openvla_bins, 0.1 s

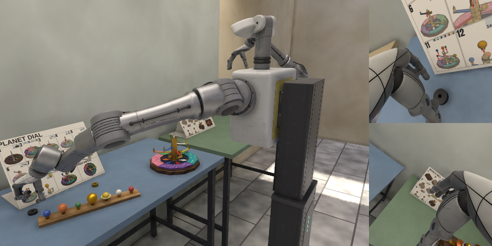R 336 -348 1635, 1 97 26, -80 -14 59, 104, tips 9 -10 133, 25 112 135, 7 113 135, -11 113 131. L -611 313 1032, 0 97 26, 99 4 -13, 28, tips 15 -20 122, 17 -81 123, 7 -47 80, -11 -44 72. Base. Camera 611, -1 -97 -26

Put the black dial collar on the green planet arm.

128 128 128 128 128 128 255 128 128 128 128 128 128 128 128 128 128 128 128 128 136 129 128 128 128 68 128 128 128 128 128 128 128 128 128 128 128 128 128 128 128
